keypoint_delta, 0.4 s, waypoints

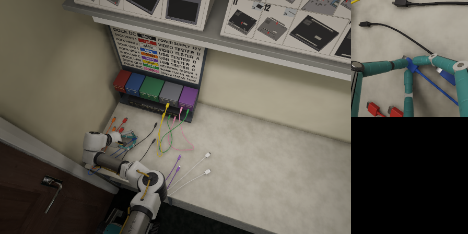R -233 1083 428, 45 82 36, -64 57 -51, 12, tips 0 -9 198, 13 5 199, -12 5 199. Base. Camera 1097, 1 88 47, 100 -1 0

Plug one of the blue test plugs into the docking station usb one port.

R500497501493507494508493506t500502500i493498498m507498498 B500500500
